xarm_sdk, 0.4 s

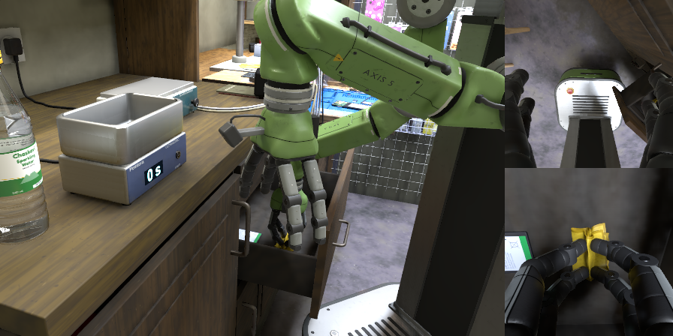R 184 -324 426, 0 0 -100, -71 71 0, 1, tips 18 -8 147, 18 9 146, -18 8 147, -18 -7 148. L 429 20 744, 0 0 -100, 0 -100 0, 126, tips 18 74 147, 18 -74 147, -18 -74 147, -18 74 147. Camera 693 441 1022, -42 -81 -40, -90 44 5
right.set_servo_cartesian([184.0, -324.4, 426.3, -180.0, 0.1, -135.0])
right.set_gripper_position(8)
right.move_thumb(18.3, -8.1, 146.8)
right.move_index(18.4, 9.0, 146.5)
right.move_middle(-18.4, 8.4, 147.3)
right.move_ring(-18.4, -7.4, 147.5)
left.set_servo_cartesian([429.3, 20.0, 744.5, -179.9, 0.1, 0.0])
left.set_gripper_position(850)
left.move_thumb(18.4, 74.0, 146.6)
left.move_index(18.4, -74.1, 146.5)
left.move_middle(-18.4, -74.1, 146.5)
left.move_ring(-18.4, 74.1, 146.5)

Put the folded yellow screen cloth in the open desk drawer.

right.set_servo_cartesian([185.9, -323.5, 417.7, -179.9, 0.2, -135.0])
right.set_gripper_position(0)
right.move_thumb(18.3, 6.6, 139.8)
right.move_index(18.4, -12.0, 135.9)
right.move_middle(-18.4, -13.7, 135.5)
right.move_ring(-18.4, 15.6, 135.2)
left.set_servo_cartesian([429.3, 20.0, 744.4, -180.0, 0.1, 0.0])
